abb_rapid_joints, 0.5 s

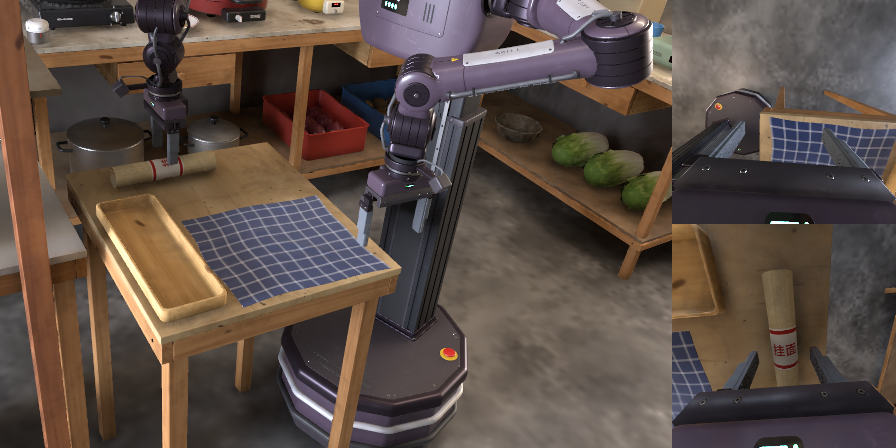R joints 84 59 -107 94 -68 -4 143, 465 -330 67, -1 0 -100, -32 -95 1, 73. L joints 94 49 -114 115 -70 -7 44, 402 197 102, 0 0 -100, 94 -35 0, 110. Torso joints 762. Camera 1340 706 774, -70 -47 -54, -61 78 12
T_ROB_R: MoveAbsJ [84.5,59.0,-107.3,93.6,-68.5,-4.4,142.9], vmax, fine, tool0;
T_ROB_R: g_MoveTo 72.8;
T_ROB_L: MoveAbsJ [93.6,48.7,-114.0,114.7,-69.5,-6.5,43.9], vmax, fine, tool0;
T_ROB_L: g_MoveTo 110.0;
Set_torso [761.8];

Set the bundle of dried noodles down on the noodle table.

T_ROB_R: MoveAbsJ [80.7,56.3,-110.9,89.6,-61.0,-5.3,141.5], vmax, fine, tool0;
T_ROB_R: g_MoveTo 68.4;
T_ROB_L: MoveAbsJ [93.8,48.8,-113.9,114.9,-69.8,-6.4,44.0], vmax, fine, tool0;
Set_torso [760.0];
